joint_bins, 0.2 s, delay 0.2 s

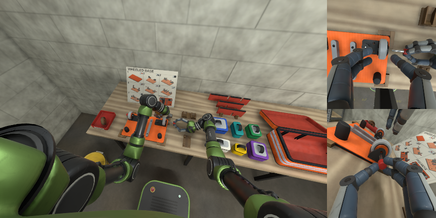R joints -2 23 56 -126 106 126, 561 15 899, 11 99 -11, 76 -1 65, 7, tips 0 -13 145, 12 12 146, -12 9 146. L joints -6 10 111 39 -99 104, 555 107 973, 26 0 -97, -1 -100 0, 37, tips 0 27 145, 12 -26 147, -12 -26 147. Torso joints 666. Base. Head 12 53. Camera 107 15 1664, 59 12 -80, 20 -98 0

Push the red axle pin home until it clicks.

126 128 128 129 126 129 0 128 128 128 128 128 128 128 128 128 128 128 128 128 128 128 74 128 128 128 128 128 128 128 128 128 128 128 128 128 128 128
